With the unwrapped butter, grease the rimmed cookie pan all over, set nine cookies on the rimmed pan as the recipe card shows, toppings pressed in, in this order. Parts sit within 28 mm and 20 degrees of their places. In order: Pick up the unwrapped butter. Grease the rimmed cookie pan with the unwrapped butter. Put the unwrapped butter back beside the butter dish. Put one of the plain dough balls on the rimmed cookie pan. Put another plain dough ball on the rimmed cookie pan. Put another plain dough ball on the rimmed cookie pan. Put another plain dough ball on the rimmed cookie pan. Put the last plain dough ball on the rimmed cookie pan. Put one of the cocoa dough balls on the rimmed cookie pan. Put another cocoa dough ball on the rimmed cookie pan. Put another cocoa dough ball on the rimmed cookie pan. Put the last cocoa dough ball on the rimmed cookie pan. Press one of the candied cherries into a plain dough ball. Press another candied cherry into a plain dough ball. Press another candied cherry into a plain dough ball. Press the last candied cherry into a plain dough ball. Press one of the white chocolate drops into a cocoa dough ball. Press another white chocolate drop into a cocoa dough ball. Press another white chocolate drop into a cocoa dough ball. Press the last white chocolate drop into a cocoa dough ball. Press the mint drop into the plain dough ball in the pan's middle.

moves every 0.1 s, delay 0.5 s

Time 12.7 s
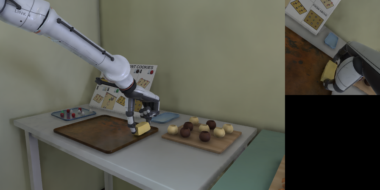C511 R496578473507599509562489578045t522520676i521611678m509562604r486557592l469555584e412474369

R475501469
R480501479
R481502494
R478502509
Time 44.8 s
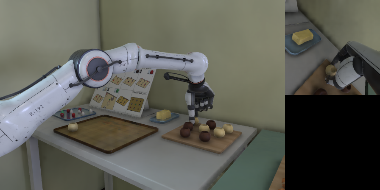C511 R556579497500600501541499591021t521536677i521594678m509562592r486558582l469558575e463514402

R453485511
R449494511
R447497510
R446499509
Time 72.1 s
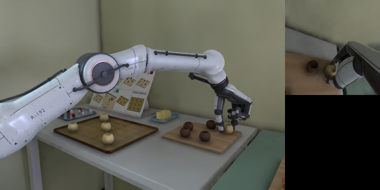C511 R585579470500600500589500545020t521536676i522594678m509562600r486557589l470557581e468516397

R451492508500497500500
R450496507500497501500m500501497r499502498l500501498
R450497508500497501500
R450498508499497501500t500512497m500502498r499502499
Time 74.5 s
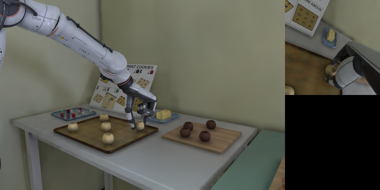C511 R495580484500600500579500561021t521537676i521594678m509564589r486560580l469560573e417477380

Rt500493500i500509500m500499505r500498503l500499502
Rt500494500m500497510r500497509l501496505
Rm500497511r500499507l500498504
R500499498m500499510r500499504l501498507
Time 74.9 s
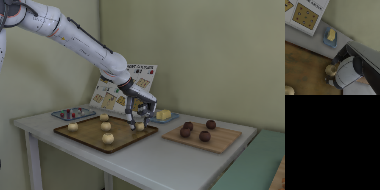C511 R495580484500600500580500561024t521535677i521596678m509564589r486560580l469560573e418477380

Rm500501507r500500503
Rl501499505
Rr500500503l501499504
Rm500500501r500500503l501500502
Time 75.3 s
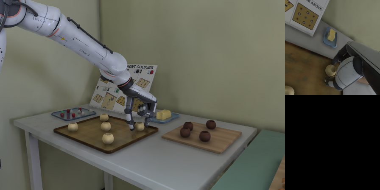C511 R495580484500600500579500561032t521529677i521603678m509562593r486558583l469558575e418477380

R500498499r500500503l501500502
R501491498r500500503
R503482497
R511475492
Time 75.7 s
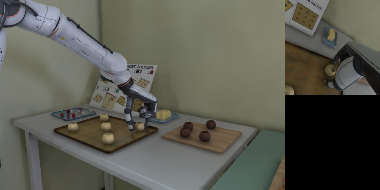C511 R495580484500600500580500561034t521528677i521605678m509561604r486558589l469556582e417477380

R521475486
R531482480
R537490476500501500500
R540496475
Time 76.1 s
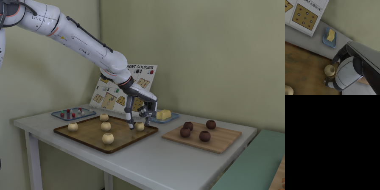C511 R496578483500600500579500561034t521528677i521605678m509561605r486557593l470556585e417477380

R542499475
R542500476500501499500
R542500476
R537501478500501499500
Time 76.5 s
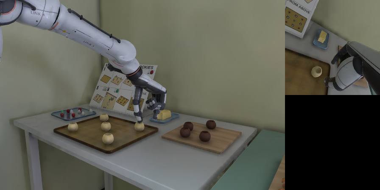C511 R506569477500600500580500561034t521528677i521605678m509561605r486557594l470556585e418476377

R531501480
R523499484500501499500
R516499488
R508499494
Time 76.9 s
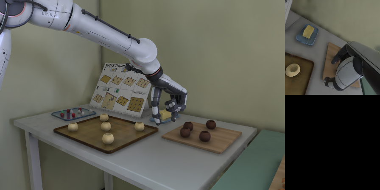C511 R525569467500600500580500560034t521528677i521605678m509561605r486557594l470556585e424478377

hold
hold
hold
hold
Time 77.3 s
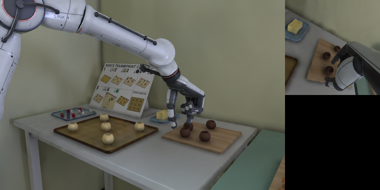C511 R537570459500600501581500559034t521528677i521605678m509561605r486557594l470556585e430480378

R500498499
R500502500
R502511502
R502518504t500505500i500493500
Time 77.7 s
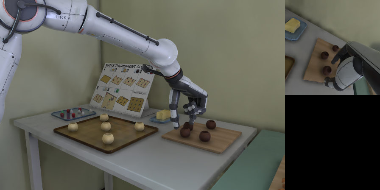C511 R539570458500600500581500559034t521528677i521605678m509561605r486557594l470556585e431480378

R501519503
R500513501t500505500i500493500
R500507499t500504500i500493499
R500502498t500504500i500493499
Rt500504500i500494500
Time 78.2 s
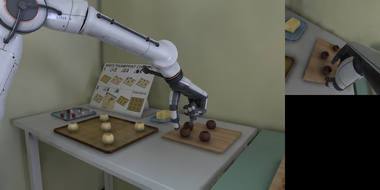C511 R539572459501600500581499559034t521528677i521605678m509561605r486557594l470556585e432480379

Rt500499500i499500500
Rt500503499i501496499r500500499l500500499
Rt500508498i501492498m500500496r500500496l500500496
Rt501512498i502490498l501500496
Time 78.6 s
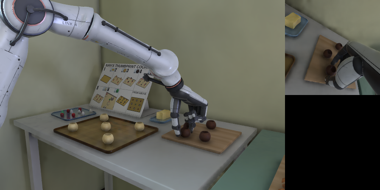C511 R540578460500600500581500559025t522533677i521598678m509561605r486557594l470556585e434482380

Rm500500495r500500496l501501496
R498494500t500512498i501490498m500500495r500500496l501501496
R497484501t500511498i501489497r500500496
R490475504500499500500m500500496r500501496l500501497
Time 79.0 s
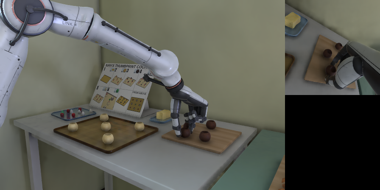C511 R540578459500600500581499559023t522534677i521595678m509561605r486557594l470556585e434482380

R477472508500497500500m500500496r500501496l500501497
R465476514500496500500
R457485518500495500500m500500496r500501496l500501497
R452493520500494500500m500501496l500501497
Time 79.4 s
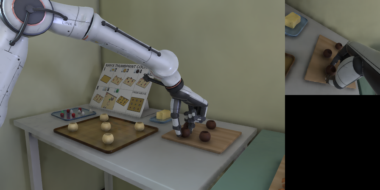C511 R540578459500600500581499559020t522536676i522594678m509562599r486557588l470557580e434481380

R449497519500493501500
R448498520500494501500t501511498m500502498r499502498l500501498
R447499521500494501500
R448500521500494501500
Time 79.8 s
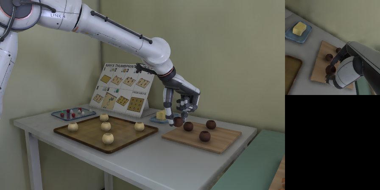C511 R531567463501600501579499561020t522536677i522594678m510562594r486558584l470558576e427478377

R449501520500494501500
R450501520500494501500
R450501519500493501500
R450499519500493502500
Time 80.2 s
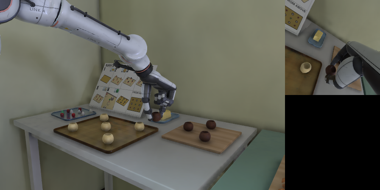C511 R509566472501600501573498568021t522536677i522594678m510563590r486559581l469559573e417475373

R450499519500494502500
R450499520500494501500
R449500520500494501500
R450501520500494501500
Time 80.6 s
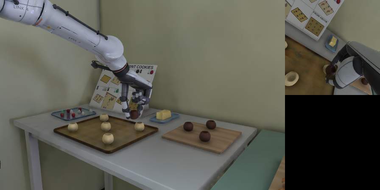C511 R487566481502600501567498574021t522536677i522593678m510564590r486560580l469560572e411474370

R450504520500494501500
R455511518501494502500
R466520514501495502500
R478525509
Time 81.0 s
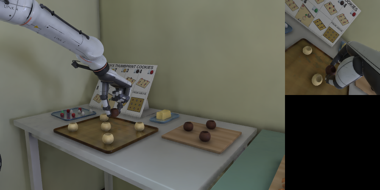C511 R465566490502600500559499580021t522536677i522593678m510564590r486560580l469560572e407474369

R489524504500499501500
R497518501
R500512499
R501506499t500506499i501494499
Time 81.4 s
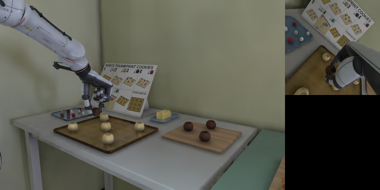C511 R444568499501600500552499585021t522536677i522593678m510564590r486560580l469560572e406474371

R501502499t500501500i500499500
Rt500499500i500501500
R501500498t500498500i500502500
Rt500498500i500502500
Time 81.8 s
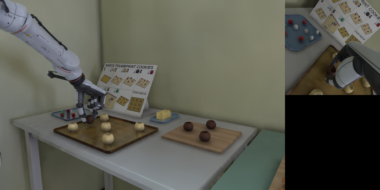C511 R437578501501600500550500587021t522536677i522593678m510564590r486560580l469560572e406475376

Rt500497500i500502500
R500499499t500493500i500508500m500499505r500498503l500499502
Rt500494500i500508500m499499508r500497509l501497507
Rm499499508r500500507l501498505
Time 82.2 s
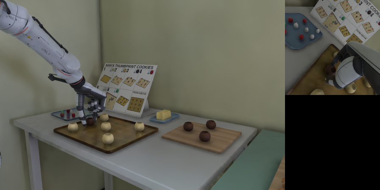C511 R437580501500600500550500587023t522535677i521595678m510564590r486560580l469560572e406475377

Rt500499500m499500508r500499504l501498508
R500498499i500501500m500499507r500500503l501499506
R502490499m500500503r500500503
R505479498m500500503r500501504
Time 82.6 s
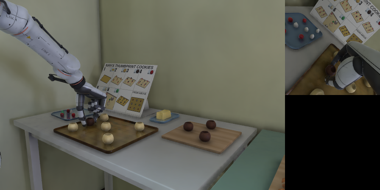C511 R438581501500600500550500587028t522531677i522598678m510564591r486560580l469559573e406475377

R517473495m500500503r500500503l501500501
R532474490m500500503
R546482488r500499502
R552491487r500499502
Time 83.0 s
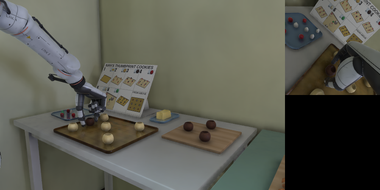C511 R438580501500600500550500587035t522528677i522605678m509562601r486558588l469556582e406475377

R555498486
R553499486
R554500486
R554500487
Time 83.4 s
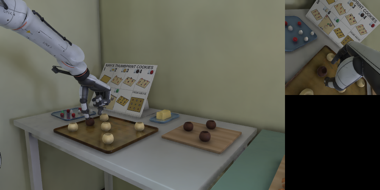C511 R445571499500600500550500587035t522528677i522605678m509562605r486558592l470556584e406474373

R552501486
R553502485501501499500
R552501486
R554499486500501499500
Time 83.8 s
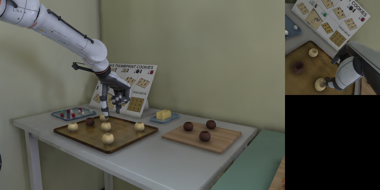C511 R468569494499600500550500587035t522528677i522605678m509562605r486557594l470556584e411475374

R557498486
R556499486
R555499486
R554499487
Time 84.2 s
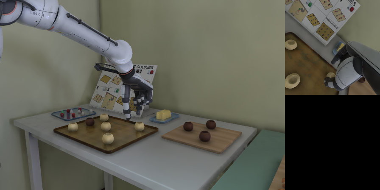C511 R492569488499600501550500587035t522528677i522605678m509562605r486557594l470556584e418476378

R550499487
R545500487
R536499489
R525499493
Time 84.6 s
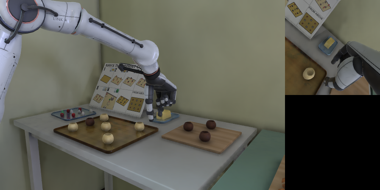C511 R516569483499600500550500586035t522528677i522605678m509562605r486557594l470556584e429481383

R514498496
R504499498500501499500
hold
hold
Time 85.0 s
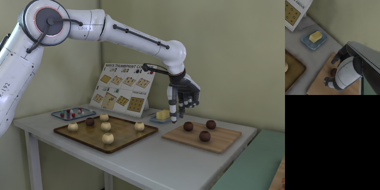C511 R538569477499600500550500586035t522528677i522605678m509562605r486557594l470556584e443488387

hold
hold
hold
R499498500
